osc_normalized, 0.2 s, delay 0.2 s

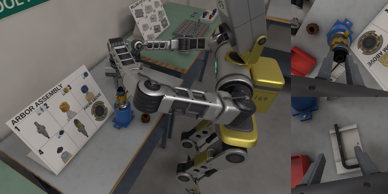R 544 -146 884, 13 48 -87, 96 -26 0, 60. L 509 76 1033, 0 0 -100, 99 17 0, 24. Base. Camera 241 727 1642, 16 -70 -70, -97 -23 1

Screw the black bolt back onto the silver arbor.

[0.000, 0.000, 0.000, 0.000, 0.000, 0.000, -0.08, 0.000, 0.000, 0.000, 0.000, 0.000, 0.000, 1.00, 0.000, 0.000, 0.000]
